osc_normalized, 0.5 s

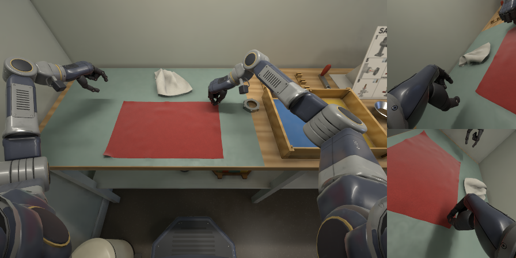R 620 -98 896, 0 0 -100, 21 98 0, 0, tips 11 45 123, 17 51 125, 6 44 69, -10 40 61, -21 39 55. L 643 383 983, 28 -20 -94, -77 54 -34, 24, tips 15 -20 124, 15 -74 126, 7 -43 74, -10 -40 66, -21 -39 59. Base. Head 0 55. Camera 107 1 1430, 57 0 -82, 0 -100 0

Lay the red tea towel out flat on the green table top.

[0.004, 0.025, -0.008, -0.001, -0.004, 0.125, 1.00, -0.029, -0.245, 0.098, -0.046, 0.229, 0.101, -0.002, 0.000, 0.035, 0.001, -0.005, 0.019, -0.003, 0.000, 0.012, 0.000, 0.000, 0.000, 0.000, 0.000, 0.000, 0.50, 0.000, 0.000, 0.000, 0.000, 0.000, 0.000, 0.000, 0.000, 0.000, 0.000, 0.000, 0.000, 0.000, 0.000, 0.000, 0.000, 0.000, 0.000, 0.000, 0.000]
